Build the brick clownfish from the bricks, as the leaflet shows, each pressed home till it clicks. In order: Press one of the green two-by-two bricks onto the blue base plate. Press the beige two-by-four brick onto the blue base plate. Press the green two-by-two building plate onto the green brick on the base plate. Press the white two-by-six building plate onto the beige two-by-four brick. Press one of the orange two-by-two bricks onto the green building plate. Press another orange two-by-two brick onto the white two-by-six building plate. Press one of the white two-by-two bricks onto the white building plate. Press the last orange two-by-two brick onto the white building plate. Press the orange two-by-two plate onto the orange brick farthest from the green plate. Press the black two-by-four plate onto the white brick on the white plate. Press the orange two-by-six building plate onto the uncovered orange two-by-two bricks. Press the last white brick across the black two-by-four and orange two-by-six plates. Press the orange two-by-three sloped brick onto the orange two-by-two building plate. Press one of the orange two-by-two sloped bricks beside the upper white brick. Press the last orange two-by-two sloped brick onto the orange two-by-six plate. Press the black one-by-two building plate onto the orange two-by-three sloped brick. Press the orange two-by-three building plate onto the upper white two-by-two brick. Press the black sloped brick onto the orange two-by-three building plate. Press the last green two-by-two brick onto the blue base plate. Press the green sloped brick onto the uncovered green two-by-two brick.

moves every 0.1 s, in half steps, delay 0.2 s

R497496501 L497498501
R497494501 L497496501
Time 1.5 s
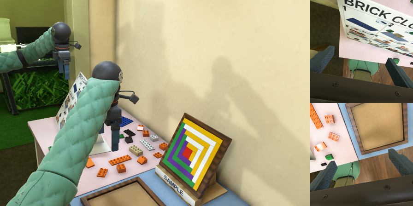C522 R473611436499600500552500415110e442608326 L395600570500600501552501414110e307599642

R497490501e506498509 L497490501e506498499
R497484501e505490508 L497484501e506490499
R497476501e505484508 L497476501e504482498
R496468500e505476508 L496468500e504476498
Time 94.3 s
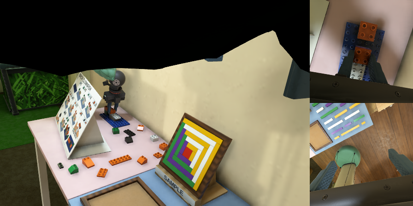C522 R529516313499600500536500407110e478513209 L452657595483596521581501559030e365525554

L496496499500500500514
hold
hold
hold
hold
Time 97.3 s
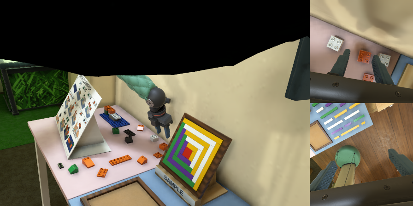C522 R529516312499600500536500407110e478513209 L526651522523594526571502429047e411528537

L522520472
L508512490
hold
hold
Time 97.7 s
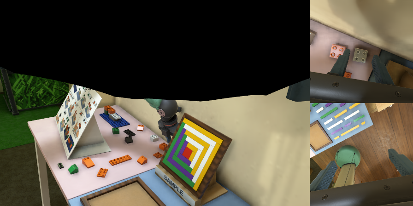C522 R529516312499600500536500407110e478513209 L536656512523594526571502430047e422532529

hold
hold
hold
L497498503
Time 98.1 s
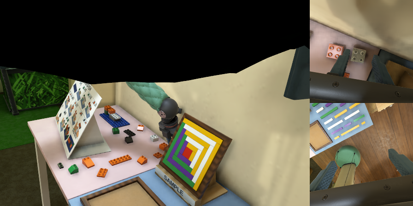C522 R528516312499600500536500407110e478513209 L537657511524594526571502430047e422533528

hold
L494498504
hold
L497498501
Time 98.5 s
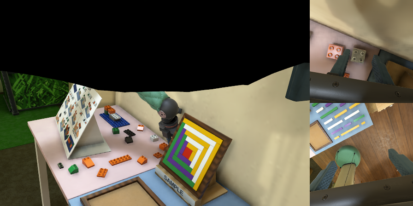C522 R529516312499600500536500407110e478513209 L537657512524594526571502430047e422533528

hold
L496500500
L491508501
L489518500500502500500
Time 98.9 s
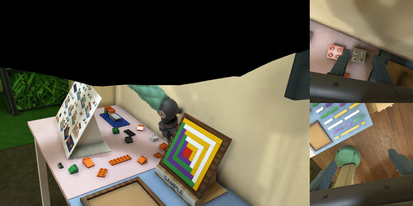C522 R529516312499600500536500407110e478513209 L537657512524594526571502430047e422533528

L491526501
L493528501
L496522500
L496512499
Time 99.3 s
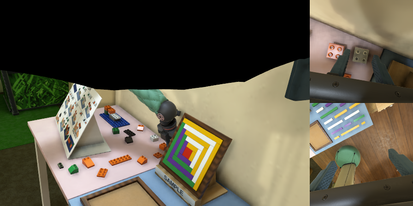C522 R529516312499600500536500407110e478513209 L535661512524594526570502429047e422535528

hold
hold
L497496501500500500460
L497496501500500500460e517504485
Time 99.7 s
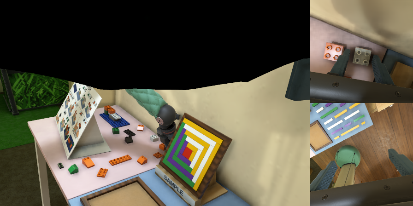C522 R529516312499600500536500407110e478513209 L535664512524594526570502429047e422538526

L497498501500500500460
L499498502500500500461
hold
hold
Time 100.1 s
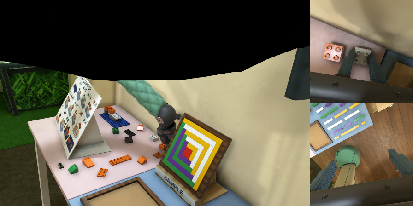C522 R529516312499600500536500407110e478513209 L535664512524594526570502429030e423537526

L496498500
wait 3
L497498501
hold
hold
L496484500
L492468503498498499500
L476450516498492499500
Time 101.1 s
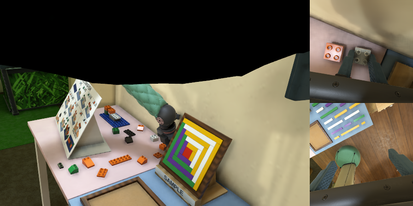C522 R529516312499600500536500407110e478513209 L535664512523594526570502429030e423537526

L456442530497486501500e471470529
L430448550496478500500e451472541
L411462559493472501500e442478543
L403478564492466503500e441488539
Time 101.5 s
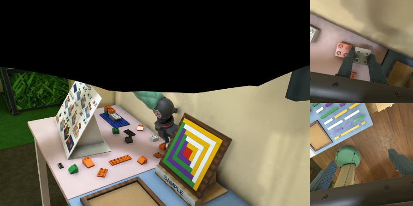C522 R529516312499600500536500407110e478513209 L532658514523594526573501431030e417532532

L403480569494460504500e438490536
L404486567494454504500e441496530
L403488569496450505500e442498526
L408490573497448503500e448498522
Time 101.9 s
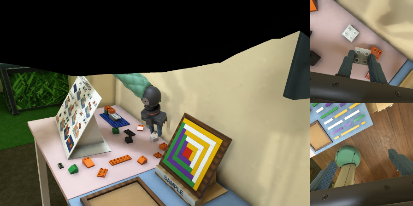C522 R528516312499600500536500407110e478513209 L513650527515595526587500451030e402527542

L408490579499446504500e449496520
L411488581499446504500e452496517
L412486585501444503500e453496516
L417488583503446503500e461496512
